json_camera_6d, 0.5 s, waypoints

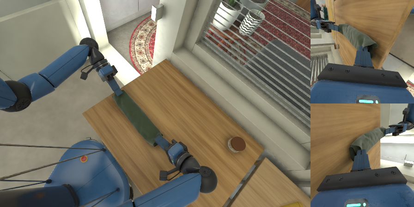R 16 149 637, -59 -36 72, -27 -75 -61, 2. L -167 -50 715, 49 83 26, -44 -3 90, 2. Base. Camera 679, 9 -43 -90
{"right": {"position": [0.016, 0.149, 0.637], "rotation": [-0.756, 0.557, -0.344, -0.274, -0.746, -0.607], "gripper": 0.002}, "left": {"position": [-0.167, -0.050, 0.715], "rotation": [-0.755, 0.554, -0.350, -0.437, -0.026, 0.899], "gripper": 0.002}, "base": [0.000, 0.000, 0.000]}

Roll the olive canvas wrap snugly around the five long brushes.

{"right": {"position": [0.011, 0.155, 0.628], "rotation": [-0.755, 0.558, -0.343, -0.275, -0.745, -0.608], "gripper": 0.000}, "left": {"position": [-0.178, -0.047, 0.706], "rotation": [-0.755, 0.555, -0.349, -0.435, -0.026, 0.900], "gripper": 0.000}, "base": [0.000, 0.000, 0.000]}
